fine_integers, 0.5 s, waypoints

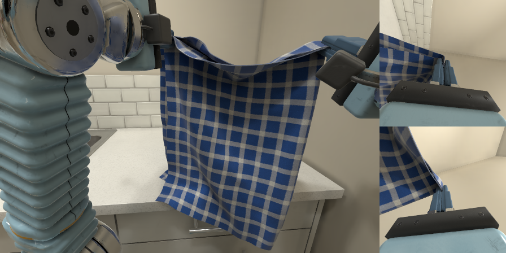R 223 348 1246, 11 91 41, -5 -40 91, 3. L -37 440 1270, 37 92 12, -5 -11 99, 6. Camera -21 94 1201, 9 95 -29, 100 -9 0
22308,34786,124600,1013,16507,25433,281,-3662,44014,127006,3623,18776,21158,633

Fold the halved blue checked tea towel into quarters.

22635,33377,130971,1802,12325,26061,226,-2993,44020,133192,3402,17286,22216,281
